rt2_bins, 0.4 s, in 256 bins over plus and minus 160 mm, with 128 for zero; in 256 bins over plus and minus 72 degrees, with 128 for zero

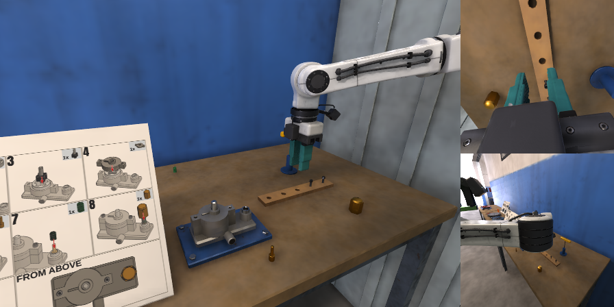R 840 6 104, 0 0 -100, 99 11 0, 28. Base. Camera 356 364 364, 88 -29 -37, -31 -95 -2

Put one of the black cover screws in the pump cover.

0 138 91 101 128 128 128 178 128 128 128
